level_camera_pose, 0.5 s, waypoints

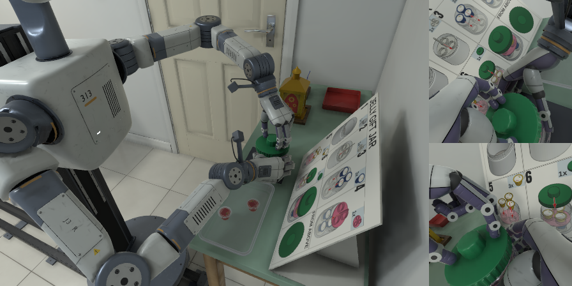R 141 554 619, 22 46 86, 97 0 -25, 88, tips 15 -8 124, 21 96 125, 4 95 125, -13 91 122, -27 90 109. L 142 497 635, -1 100 0, -48 0 88, 53, tips 15 -13 124, 23 -81 126, 6 -80 125, -10 -40 66, -21 -39 60. Base. Camera 602, -5 61 79, 100 8 0
R535639405522546586597500475088t500500500i500500500m500500500r500500500l500500500 L536624409499600500452500588053t500500500i500500500m500500500r500500500l500500500 B500500500

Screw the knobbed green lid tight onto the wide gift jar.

R535638405523546586597500474075t502537503i499477501m500487499r500497500l500501499 L536624409499600501401499515053
